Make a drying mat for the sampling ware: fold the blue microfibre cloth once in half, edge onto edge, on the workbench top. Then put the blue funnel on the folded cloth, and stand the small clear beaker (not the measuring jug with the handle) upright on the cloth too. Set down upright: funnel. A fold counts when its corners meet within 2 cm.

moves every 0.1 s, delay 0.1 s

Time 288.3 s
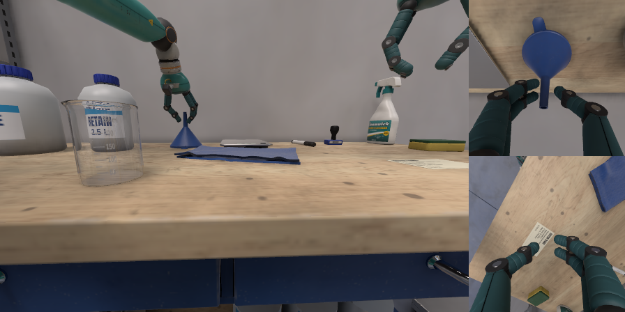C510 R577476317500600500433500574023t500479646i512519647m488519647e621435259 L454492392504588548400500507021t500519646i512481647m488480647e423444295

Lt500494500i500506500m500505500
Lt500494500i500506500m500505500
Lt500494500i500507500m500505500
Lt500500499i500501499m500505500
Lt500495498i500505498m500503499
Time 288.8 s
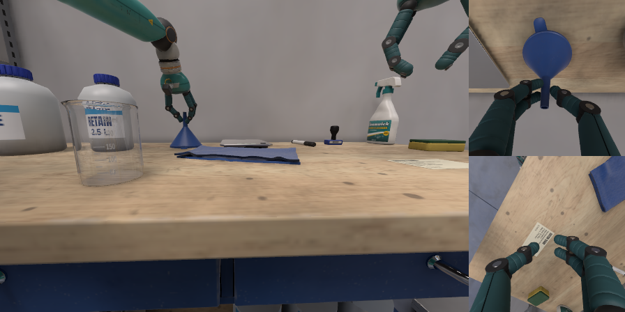C510 R577476317500600500433500574023t500479646i512519647m488519647e621435259 L454492392504588548400500507010t500513647i512487648m488486647e423444295

Lt500490495i500508496m500505497
Lt500485494i500511496m500507496
Lt500486494i500511496m500508497
L500497500m500509497
L500491500
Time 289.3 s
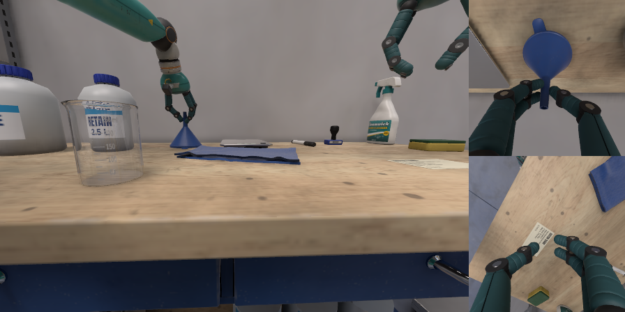C510 R577476317500600500433500574023t500479646i512519647m488519647e621435259 L454492392504588548400500507008t500512646i512488647m488486647e423444295

L500484500m500510496
L500478499
L500480499
L500490500
hold
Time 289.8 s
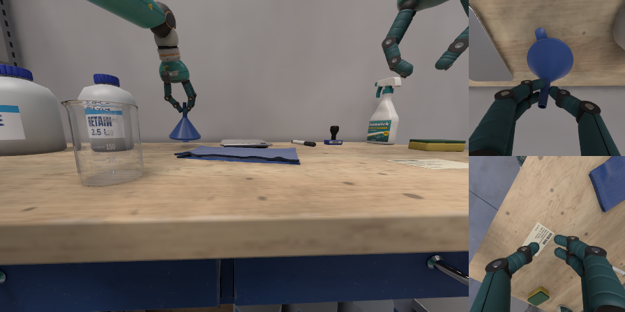C510 R577476317500600500433500574023t500479646i512519647m488519647e621435259 L454484392504588548400501507007t500511645i512489647m488486647e425441294

hold
hold
L505497492500502500500
L512494484500505500500
L517492475500508500500
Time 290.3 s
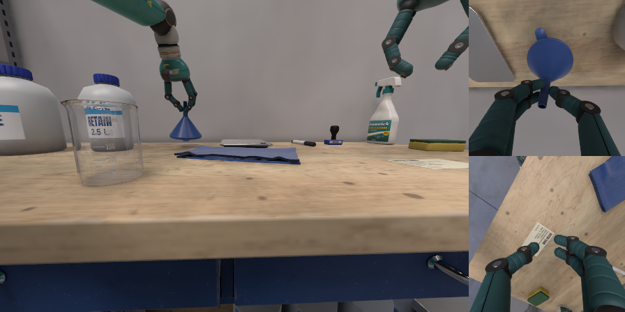C510 R577476317500600500433500574023t500479646i512519647m488519647e621435259 L455483390505588548400500509007t500511645i512489647m488486647e424441294

L522493469500511500500e480483486
L526493464500512500500
L527495461500513500500
L528497460500513500500
L528498460499513500500
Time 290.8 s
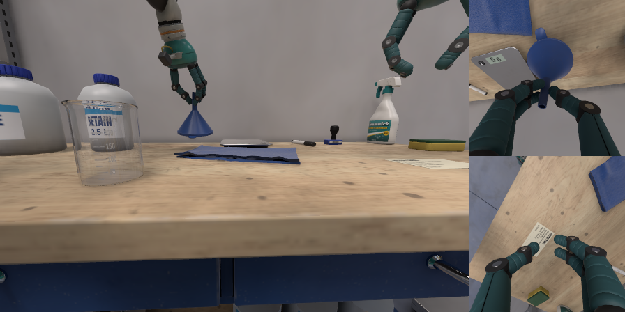C510 R577476317500600500433500574023t500479646i512519647m488519647e621435259 L469479371514587547405500530007t500511645i512489647m488486647e414432287

L529501460499513500500
L529503461499513499500
L526507463499512499500
L523511467499510500500
L517514476500506500500
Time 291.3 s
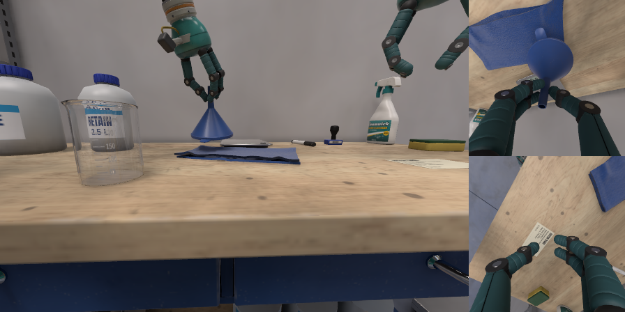C510 R577476317500600500433500574023t500479646i512519647m488519647e621435259 L484481350525588541414500551007t500511645i512489647m488486647e408429283

L512515485
L505515492e502500501
L502512498499500500500
L500509500
L500508500t500491496i500508497
